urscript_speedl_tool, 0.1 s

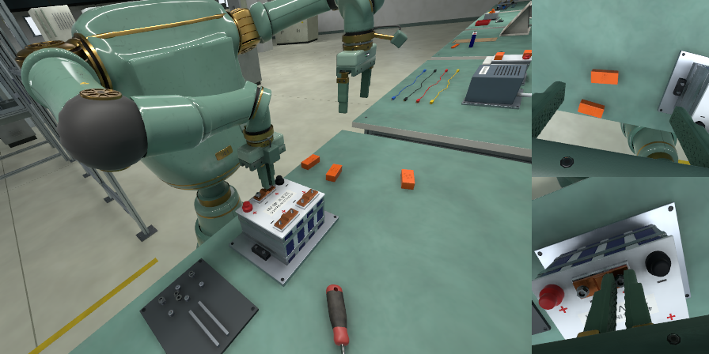R -49 361 500, 1 100 0, 74 -1 67, 10. L 199 220 620, 0 100 0, -67 0 -74, 110. Base. Camera 504, -9 57 82, 99 15 0

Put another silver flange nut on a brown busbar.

speedl(in_tool([0.001, 0.000, 0.000, 0.00, -0.07, 1.91]), a=5) # right
rq_move(237) # right
speedl(in_tool([0.000, 0.000, 0.000, 0.00, 0.00, 0.00]), a=5) # left
rq_move(0) # left
set_base([0.000, 0.000, 0.00])
